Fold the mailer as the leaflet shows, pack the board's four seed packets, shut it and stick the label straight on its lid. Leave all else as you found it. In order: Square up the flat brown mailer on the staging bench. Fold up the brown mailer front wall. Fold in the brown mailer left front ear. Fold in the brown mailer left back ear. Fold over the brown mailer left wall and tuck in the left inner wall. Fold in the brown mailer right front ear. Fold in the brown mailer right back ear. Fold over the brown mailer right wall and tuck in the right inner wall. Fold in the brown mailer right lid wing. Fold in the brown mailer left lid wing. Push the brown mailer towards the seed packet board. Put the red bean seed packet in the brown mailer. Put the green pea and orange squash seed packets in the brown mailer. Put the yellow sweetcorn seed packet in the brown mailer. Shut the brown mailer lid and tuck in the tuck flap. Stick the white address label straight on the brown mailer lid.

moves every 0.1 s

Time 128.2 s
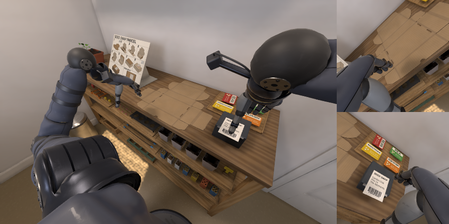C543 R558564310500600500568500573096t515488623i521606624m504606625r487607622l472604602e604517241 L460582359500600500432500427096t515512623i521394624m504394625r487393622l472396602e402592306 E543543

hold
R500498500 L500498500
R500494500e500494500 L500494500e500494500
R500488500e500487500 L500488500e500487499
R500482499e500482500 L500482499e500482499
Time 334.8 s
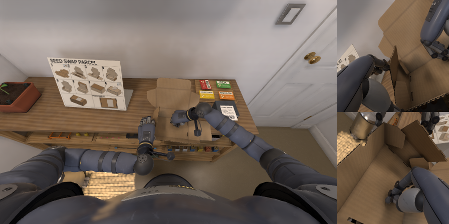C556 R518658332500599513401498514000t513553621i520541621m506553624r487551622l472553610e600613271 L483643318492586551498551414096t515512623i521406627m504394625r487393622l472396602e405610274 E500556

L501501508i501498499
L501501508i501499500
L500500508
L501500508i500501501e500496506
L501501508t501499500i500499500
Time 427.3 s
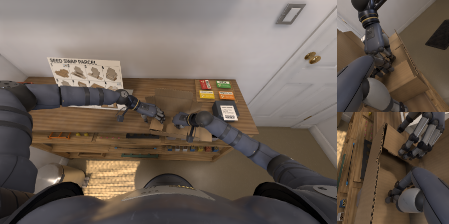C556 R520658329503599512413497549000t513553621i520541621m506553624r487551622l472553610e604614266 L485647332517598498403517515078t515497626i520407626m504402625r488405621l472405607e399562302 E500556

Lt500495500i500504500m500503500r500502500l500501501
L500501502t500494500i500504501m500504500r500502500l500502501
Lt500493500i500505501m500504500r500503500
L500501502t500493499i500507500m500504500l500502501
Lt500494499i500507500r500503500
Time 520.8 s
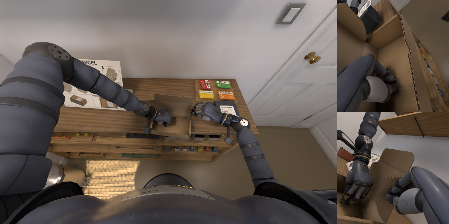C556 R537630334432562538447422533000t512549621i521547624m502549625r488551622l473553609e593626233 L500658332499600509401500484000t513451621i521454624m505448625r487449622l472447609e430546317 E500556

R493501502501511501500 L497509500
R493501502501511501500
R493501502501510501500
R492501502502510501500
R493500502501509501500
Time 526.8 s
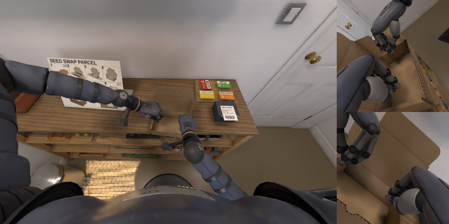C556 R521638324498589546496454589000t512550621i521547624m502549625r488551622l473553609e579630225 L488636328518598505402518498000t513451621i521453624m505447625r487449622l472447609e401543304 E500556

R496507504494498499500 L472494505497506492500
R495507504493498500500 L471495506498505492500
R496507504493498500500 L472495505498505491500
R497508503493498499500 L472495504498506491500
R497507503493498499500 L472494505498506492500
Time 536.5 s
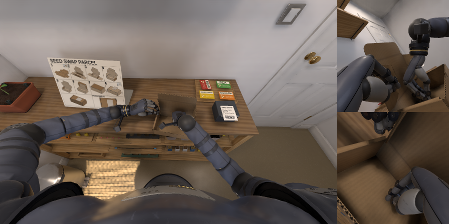C556 R516658333499600500483500599000t512550620i521546624m502548623r488551622l473553609e575630253 L490634337583555510446584493000t512451621i521453624m505448625r487449622l472447609e392588284 E500556

L506500498500491497500
L505501498500494498500
hold
hold
L501500502
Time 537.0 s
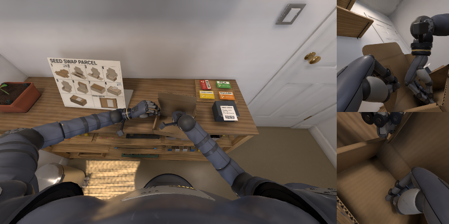C556 R516658333499600500483500599000t512550620i521546624m502548623r488551622l473553609e575630253 L491634336583553516448585489000t512450621i521453624m505448625r487449622l472447609e391590281 E500556

L503500502501498500500
L505500502501495501500
L506500501500493501500
L506499502500493501500
L506499502500493500500
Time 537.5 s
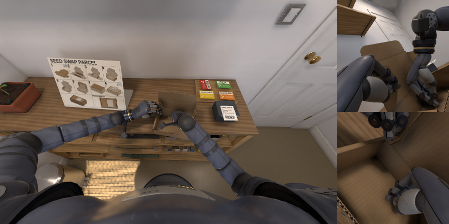C556 R516658333499600500483500599000t512550620i521546624m502548623r488551622l473553609e575630253 L493633337581553525449585484000t512450621i521453624m505448625r487449622l472447609e390592278 E500556

L507499502500493500500
L507500501500493501500
L507500501501493501500
L507500501501493500500
L507500501500493500500
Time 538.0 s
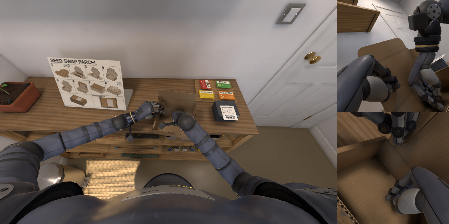C556 R516658333499600500483500599000t512550620i521546624m502548623r488551622l473553609e575630253 L496632338576554536451584478000t512450621i521453624m505448625r487449622l472447609e390597273 E500556

L507499502500492501500
L506499502500493501500
L506500503500493501500
L506500504499493501500
L506500504499493502500
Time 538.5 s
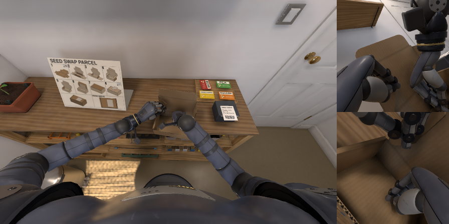C556 R516658333499600500483500599000t512550620i521546624m502548623r488551622l473553609e575630253 L499632339569555546453583471000t512450621i521453624m505448625r487450621l472447609e393604266 E500556

L506500505499493502500
L506500505498494502500
L506500505498494502500
L505500505499493502500
L505500504499493502500
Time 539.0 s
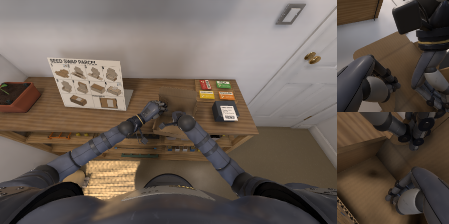C556 R516658333499600500483500599000t512550620i521546624m502548623r488551622l473553609e575630253 L501632341561559553454581463000t512450621i521453624m505448625r487450621l472447609e399613258 E500556

L506500505499493502500
L506499505499493502500
L506500505499493502500
L504500504499495501500
hold
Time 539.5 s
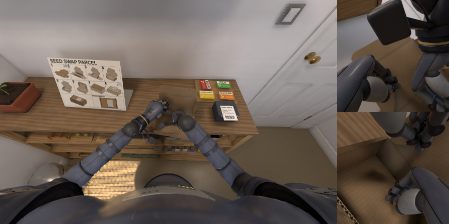C556 R515658333499600500483500599000t512550620i521546624m502548623r488551622l473553609e575630253 L503631343553562558456579457000t512450621i521453624m505448625r487450621l472447609e411623249 E500556

L500501502
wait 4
L500501502
L500502503
hold
hold
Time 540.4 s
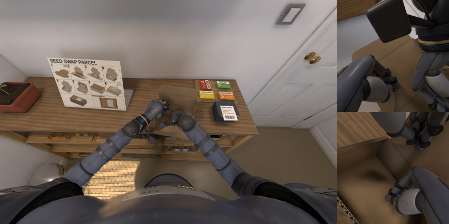C556 R515658333499600500483500599000t512550620i521546624m502548623r488551622l473553609e575630253 L503632343554561558456579457000t512450621i521453624m505447625r487450621l472447609e411623249 E500556

L500501501499501500500
L496501497500507499500
L490502493501513498500
L485503492500514498500
L484504491499513499500
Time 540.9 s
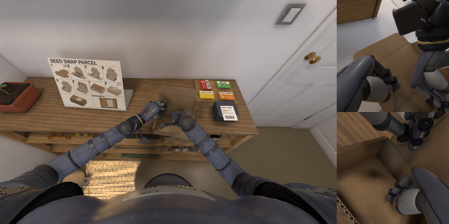C556 R516658333499600500483500599000t512550620i521546624m502548623r488551622l473553609e575630253 L500632340563560550452580464000t512450621i521453624m505447625r487450621l472447609e397611260 E500556

L485503489498510501500
L486502488497507503500
L487502487496506504500
L486502488496504504500
L484501491495501505500
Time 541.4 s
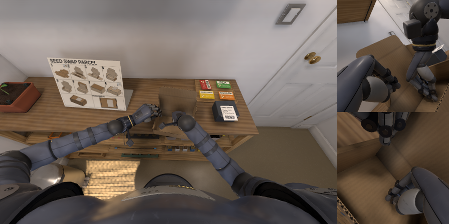C556 R515658333499600500483500599000t512550620i521546624m502548623r488551622l473553609e575630253 L492633333565565538444576467000t512450621i521453624m505447625r487450621l472447609e385596265 E500556

L483500494494498506500
L483500495494497506500
R501509498 L482500496494496506500
R501505498500502499500 L478499500493495506500
R501500498503504500500 L476499503492494507500
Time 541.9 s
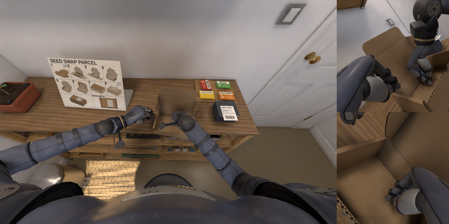C556 R515658333500600501484499599000t512551620i521546624m502549624r488551622l473553609e574630253 L481633330555576534438565455000t512450621i521453624m505447625r487450621l472447609e378588260 E500556

R501499499506506500500m503491496 L479498509492492507500
R501499501508507500500e503501494 L483498512492492506500
R500499503509508501500e506499498 L485499514492492504500
R500500504509508501500m501489494 L485499516493491504500
R499500503509508500500e496502492 L484500516493491505500e501503499
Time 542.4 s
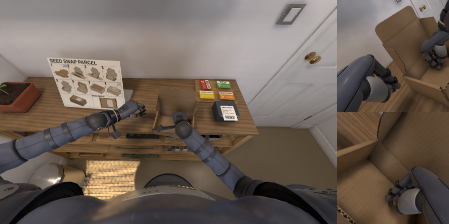C556 R516657334500599515498485599000t513550621i521546624m505550625r488551622l473553609e575630249 L471633336542586529441550437000t512450621i521453624m505447625r487450621l472447609e376584258 E500556

R498500503509508500500e498501497 L485500515493492505500
R499500507506506500500e502499505 L490499513495494503500
R501500511503503500500 L496499512497496501500
R501501513e500498511 L499500512497496501500
R500500514501501500500 L499500511497496501500
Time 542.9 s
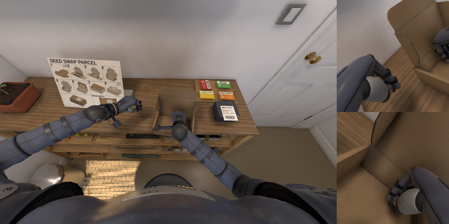C556 R515657339502597524506476597000t514550621i521546624m506551625r488551622l473553609e574630251 L466633343534591525446541427000t512450621i521453624m505447625r487450621l472447609e377585261 E500556

R500500513 L499500510497497501500
R500500512 L499500510497497501500
R501500513 L499500510498496501500
R501500513 L499500510498496501500
R501500513 L499500510497497501500
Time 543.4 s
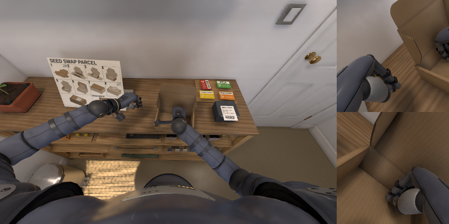C556 R516657346502597525507475597000t514550621i521546624m506551625r488551622l473553609e573629256 L465633348531592522450536421000t512450621i521453624m505447625r487450621l472447609e380587264 E500556

R500500513 L498499510497497501500
R500500513 L498499510497497501500
R500500513 L499500510497496500500
R500500513 L499500511498496500500
R500500513e500496511 L499500511498497501500
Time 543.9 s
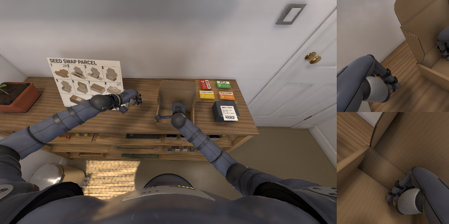C556 R516657353502597525507475597000t514550621i521546624m506551625r488551622l473553609e571628261 L465633354529594519455531416000t512450621i521453624m505447625r487450621l472447609e382589268 E500556

R500499513 L498500510497497501500
R501500513 L498500510497496501500
R500500512 L499500510497496501500
R500500511 L499500510498497501500
R500499508
